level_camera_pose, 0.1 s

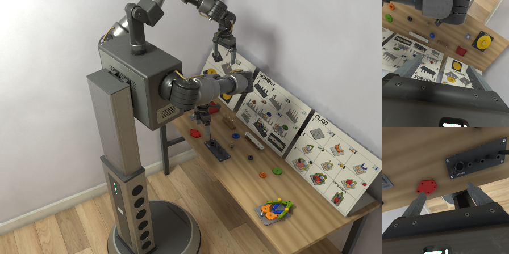R 35 1354 1619, 0 100 -1, 41 -1 -91, 99. L 147 989 1735, 0 100 0, -66 0 75, 110. Base. Camera 1449, -1 64 77, 100 2 0
R509838655500600499541499409099 L537747684500600500434500575110 B500500500

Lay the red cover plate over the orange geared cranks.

R501842666499600500552500415099
